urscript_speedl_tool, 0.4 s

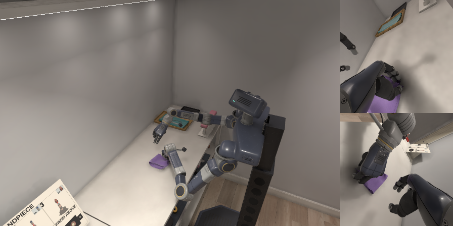R -63 1044 1365, -31 94 15, -43 0 -90, 40, tips 15 19 124, 24 74 125, 6 74 125, -10 40 66, -21 39 60. L 24 1165 1280, 0 100 0, 13 0 -99, 15, tips 15 -33 124, 23 -62 125, 6 -63 125, -10 -41 62, -21 -39 56. Base. Camera 1179, 1 51 86, 100 -2 0

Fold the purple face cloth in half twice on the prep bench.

speedl(in_tool([0.000, 0.000, 0.000, 0.00, 0.00, 0.00]), a=5) # right
rq_move(149) # right
set_thumb([0.000, 0.000, 0.000]) # right
set_index([0.000, 0.000, 0.000]) # right
set_middle([0.000, 0.000, 0.000]) # right
set_ring([0.000, 0.000, 0.000]) # right
set_little([0.000, 0.000, 0.000]) # right
speedl(in_tool([-0.001, -0.007, 0.000, 0.00, 0.00, 0.00]), a=5) # left
rq_move(251) # left
set_thumb([0.002, -0.024, -0.005]) # left
set_index([0.000, 0.014, -0.003]) # left
set_middle([0.000, 0.013, -0.002]) # left
set_ring([-0.003, -0.002, -0.007]) # left
set_little([0.002, -0.003, -0.006]) # left
set_base([0.000, 0.000, 0.000])
